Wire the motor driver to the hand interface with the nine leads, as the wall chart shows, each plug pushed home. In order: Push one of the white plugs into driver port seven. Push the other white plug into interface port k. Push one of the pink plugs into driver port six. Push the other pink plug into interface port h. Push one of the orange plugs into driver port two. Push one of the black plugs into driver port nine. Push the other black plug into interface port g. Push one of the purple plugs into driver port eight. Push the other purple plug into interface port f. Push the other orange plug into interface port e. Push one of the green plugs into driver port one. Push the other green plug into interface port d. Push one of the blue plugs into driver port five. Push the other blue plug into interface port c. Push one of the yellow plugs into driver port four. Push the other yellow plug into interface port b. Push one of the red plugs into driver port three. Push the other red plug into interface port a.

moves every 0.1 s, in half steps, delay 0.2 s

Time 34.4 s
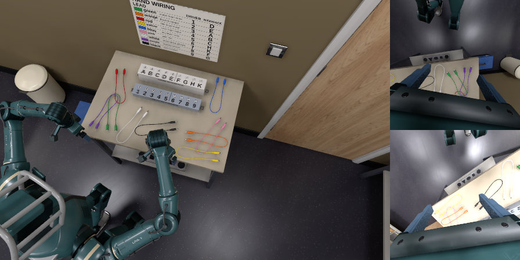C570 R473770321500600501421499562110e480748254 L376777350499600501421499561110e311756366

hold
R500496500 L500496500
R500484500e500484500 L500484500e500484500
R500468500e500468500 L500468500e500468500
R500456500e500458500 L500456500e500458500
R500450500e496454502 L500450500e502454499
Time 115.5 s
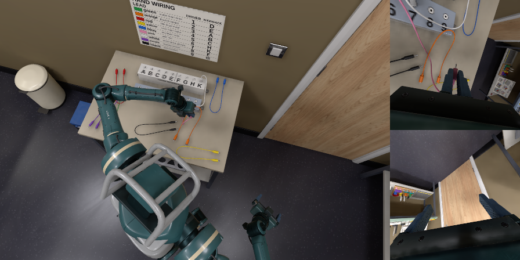C570 R597814270553570548434499575110e567748174 L505800382543590498587458475011e407753385

L511488528486468492500
L512490530486468492500
L510490531484468491500
L510490531484468491500
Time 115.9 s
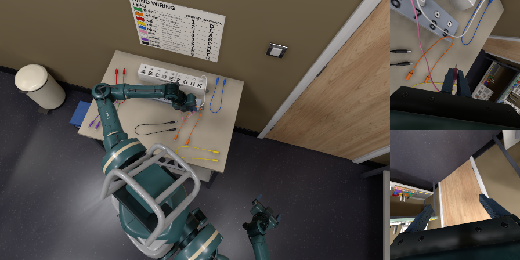C570 R597814270553570548434499575110e567748174 L508797388549587500587451502011e407753385

L510492531484468493500
L510492531482468492500
L508492532482470492500
L505492534484470491500
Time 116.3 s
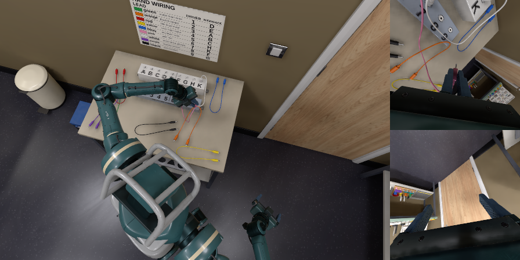C570 R597814270553570548434499575110e567748174 L510795395554584502580447530011e406754385

L505492534484468491500
L506492536482468492500
L506492536480470493500
L503492535482470492500
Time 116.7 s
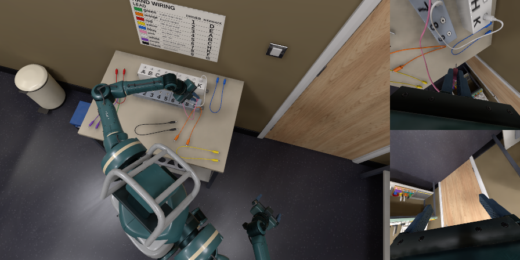C570 R597814270553570548434499575110e567748174 L511793402559580505566448555011e406754385

L501492536482470492500
L501492538480470493500
L501494538480472493500
L499496539481472490500
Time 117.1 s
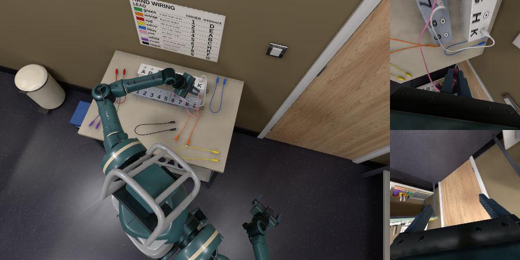C570 R597814270553570548434499575110e567748174 L512792410563578507548455575011e406754385

L498496542479470491500e501494502
L499496544479470491500
L498494547479470491500
L498498547479472491500
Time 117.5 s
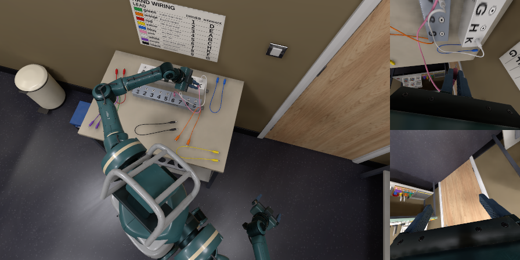C570 R597814270553570548434499575110e567748174 L512791419566575509526466590011e407754385

L496506550480474493500
L491516555480474493500
L489528554480476493500
L487538551483478494500
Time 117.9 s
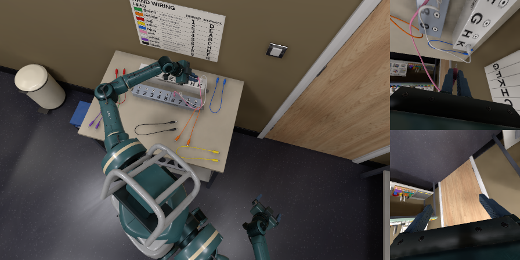C570 R597814270553570548434499575110e567749174 L511791430569572511504480598011e409755386

L489544547485482494500
L493550541486486496500
L496556530490488499500
L498558522495492498500
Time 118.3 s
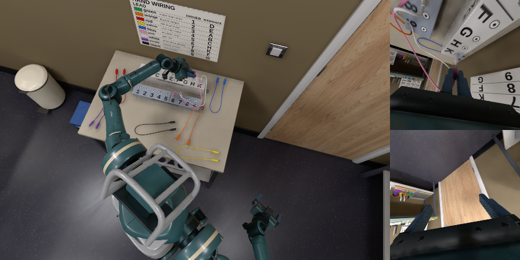C570 R597814270553570548434499575110e567749174 L509800441570570512489494599011e412758387

L499536510497496499500
L499512503
hold
hold
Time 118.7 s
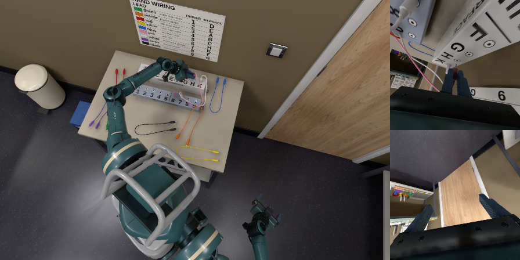C570 R597814270553570548434499575110e567749174 L508809445570570513484498599011e416763387

hold
hold
L501504502
L499512503
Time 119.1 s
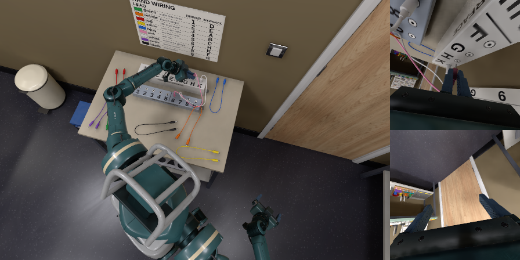C570 R597814270553570548434499575110e567749174 L508810445570570513484498599011e416763387

L498514501
L500510500
L501508502
L501510502
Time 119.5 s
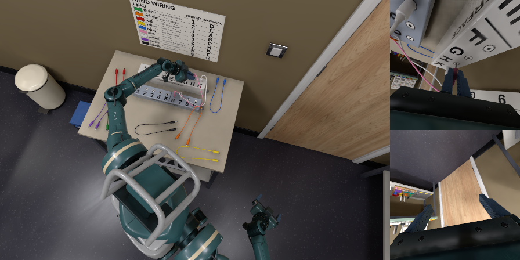C570 R597814270553570548434499575110e567749174 L508812445570570513484498599011e417764387

hold
hold
L500504500
L500500500
L500500500
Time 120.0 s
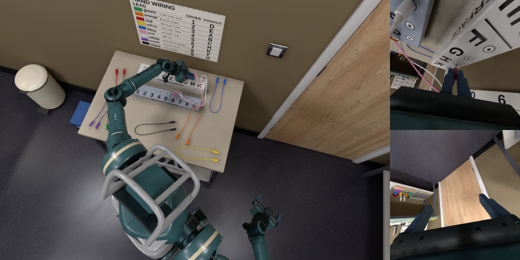C570 R597814270553570548434498575110e567749174 L508812445571570513484498599011e417764387

hold
L500502500
L500506500
L498508501
hold
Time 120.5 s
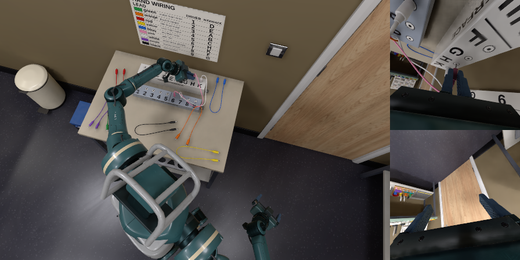C570 R597814270553570548434499575110e567749174 L508812445570570513484498599011e417764387

L500508500
hold
hold
L500508500
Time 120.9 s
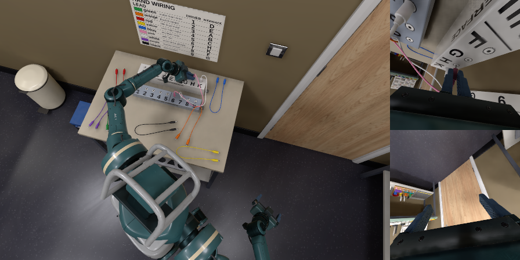C570 R597814270553570548434499575110e567749174 L508812445570570513484498599011e417764386

L500514500
L501518502
L501516502
L501518502
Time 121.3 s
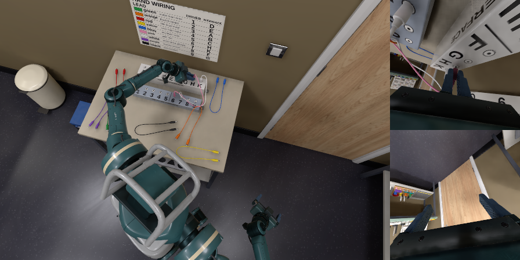C570 R597814270553570548434499575110e567749174 L508813445570570513484498599011e417765386

L500520500
L500520500
L500522500
hold
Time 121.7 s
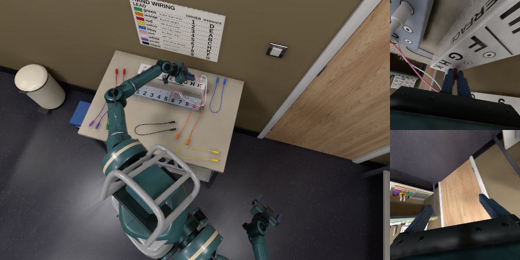C570 R597814270553570548434498575110e567749174 L508814445571569513484498599011e417765386

hold
hold
hold
hold
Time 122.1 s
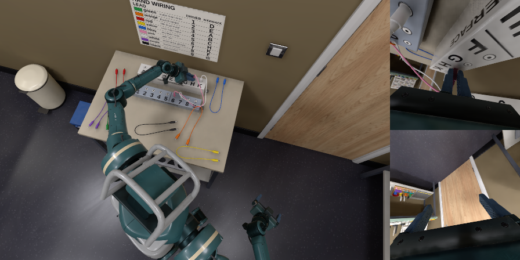C570 R597814270553570548434498575110e567749174 L508815445571569513484498599011e417766386

L500508500
L500502500
L500500500
L500496500
hold
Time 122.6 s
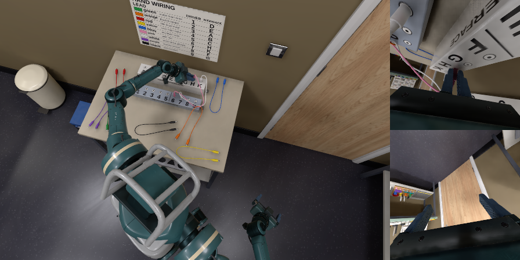C570 R597814270553570548434499575110e567749174 L508815445570570513484498599011e417765386

hold
L500496500500500500515
L500496500500500500513
hold
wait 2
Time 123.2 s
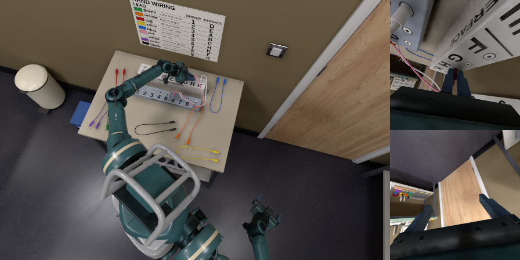C570 R597814270553570548434499575110e567749174 L508815445570570513484498599011e417765386

hold
hold
hold
L495494498
L482482496e481482499
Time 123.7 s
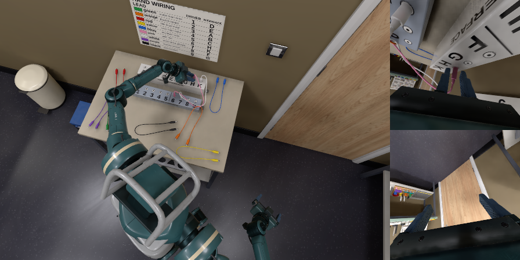C570 R597814270553570548434499575110e567749174 L508814445570570513484498599024e417765386

L475470496500500500503
L476460497
L478456498500500500506
L480454497
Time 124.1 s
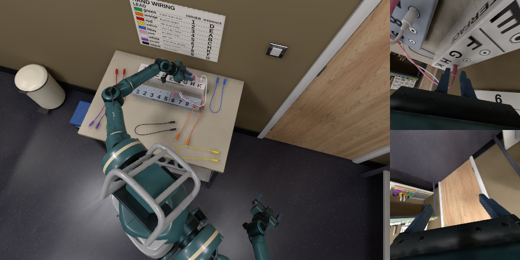C570 R597814270553570548434499575110e567748174 L505810444570570513484498599024e413762386

L482454496
L482454496
L486466499
L495484498
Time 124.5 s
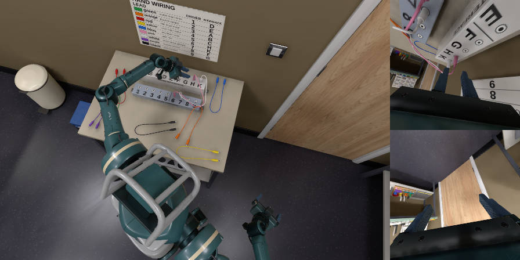C570 R597814270553570548434499575110e567748174 L500800444570570513484498599030e408758385

L500496500499500498505
hold
hold
hold
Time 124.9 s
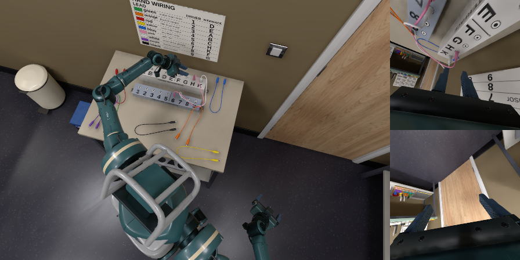C570 R597814270553570548434499575110e567748174 L499796443570570513483498599033e406756385

hold
L496496477497494515500
L492490452495488528500
L492486443492484532503
L491492446492484532500
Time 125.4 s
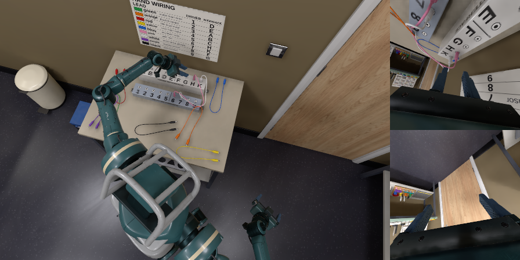C570 R597814270553570548434499575110e567748174 L498796442567573513482499598035e406755385

L492496448492484532497
L492496445490484531500
L492496445487484530500
L492498445487484530500
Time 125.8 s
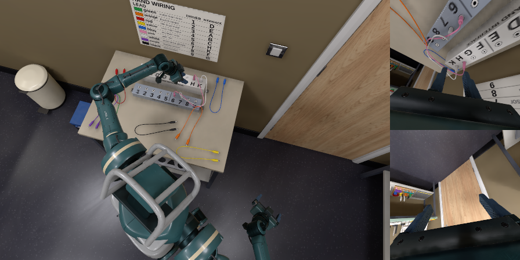C570 R597814270553570548434499575110e567748174 L496794429546587516470498595035e406752385

L493500447487484530500
L492500445487484530500
L493500447486484528500e538492511
L494502448483484528500
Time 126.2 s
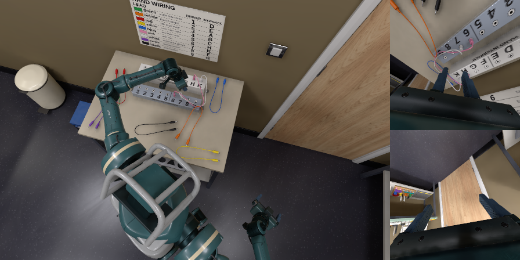C570 R597814270553570548434499575110e567748174 L495793417523597512459499591033e412752387

L495504450483484528500
L495508450483484528500
L497514449483484528500
L498518451482484526500
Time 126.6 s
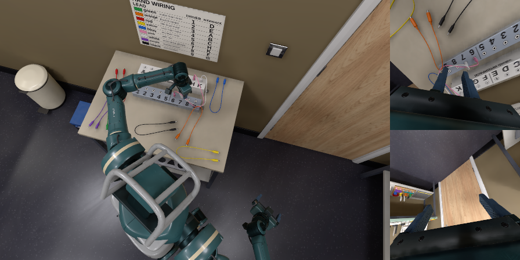C570 R597814270553570548434499575110e567748174 L493793406501600502448499585033e420751389

L498524451479484525500e536500503
L498528451479484523500e529494502
L495532450480484522500e526494502
L493534449479484523500
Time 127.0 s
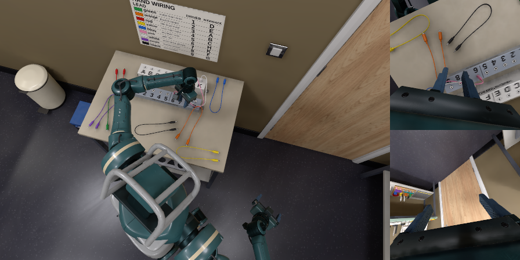C570 R597814270553570548434499575110e567748174 L493797394481597487438499578033e429752390

L492536448478482521500
L489540447478482521500e515520499
L485544444477482520500
L483550443476482518503
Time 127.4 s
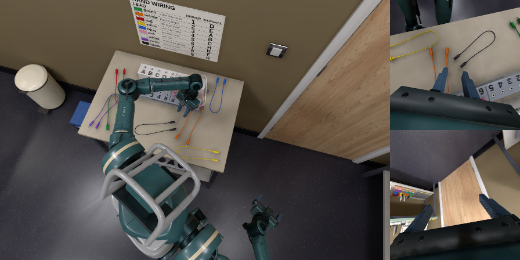C570 R597814270553570548434499575110e567748174 L491805383468589468428499570033e434753390

L483558443476484518500
L484558447477486517500
L491536466487490509496
L495512491
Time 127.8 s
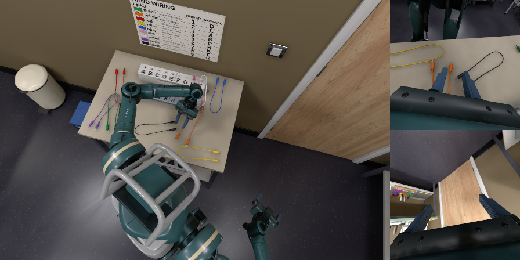C570 R597814270553570548434499575110e567748174 L488816371461576448420499560036e436760389

hold
L500500500
hold
hold
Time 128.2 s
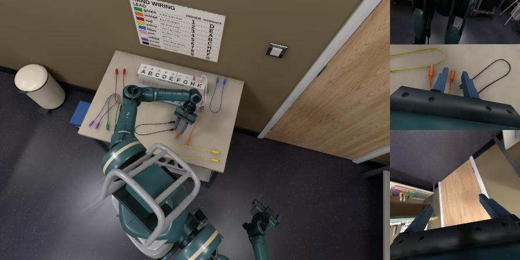C570 R597814270553570548434499575110e567748174 L487821366460571442417499556032e436763389

hold
L498522496500504500503
L495542491500506500496
L492550490500506500500
L492546490500506500500
L496536493
